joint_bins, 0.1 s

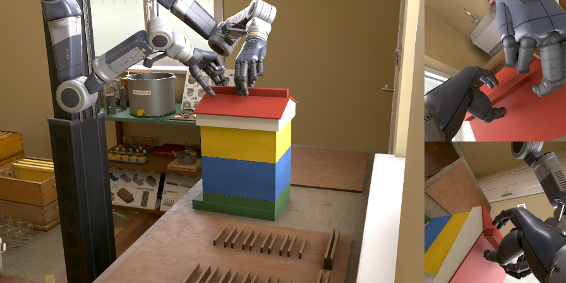R joints -24 10 4 110 35 -78 -81, 427 37 346, 53 18 -83, -14 98 13, 58, tips 15 11 124, 24 85 125, 7 83 125, -10 40 61, -21 40 55. L joints 32 53 -63 82 74 -76 -48, 517 53 350, 8 -4 -100, -14 99 -5, 53, tips 15 -14 125, 23 -82 126, 6 -81 126, -10 -41 59, -22 -40 54. Torso joints 845. Base. Camera 1162 -1163 605, -51 81 -28, 85 53 -2

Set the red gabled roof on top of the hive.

128 128 128 128 128 128 128 255 128 125 127 128 132 127 128 132 128 128 128 128 128 128 129 128 128 128 128 128 128 128 253 128 133 127 128 126 128 128 123 128 128 128 128 128 128 129 128 128 128 128
